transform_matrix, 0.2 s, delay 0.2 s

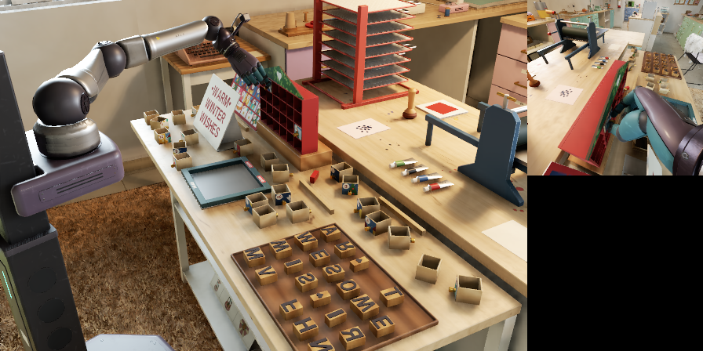R 743 87 216, 53 -17 -83, -28 -96 1, 3, tips 15 34 124, 16 60 126, 6 44 74, -10 40 66, -21 39 60. Base. Camera -339 -1151 788, 57 66 -49, 75 -66 -3
matrix: 0.800 -0.284 0.529 0.743 -0.232 -0.959 -0.165 0.087 0.554 0.010 -0.832 0.216; gripper: 0.003; thumb: 0.015 0.034 0.124; index: 0.016 0.060 0.126; middle: 0.006 0.044 0.074; ring: -0.010 0.040 0.066; little: -0.021 0.039 0.060
base: 0.000 0.000 0.000

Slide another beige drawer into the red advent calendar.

matrix: 0.800 -0.283 0.529 0.743 -0.232 -0.959 -0.163 0.087 0.553 0.008 -0.833 0.216; little: -0.022 0.040 0.059
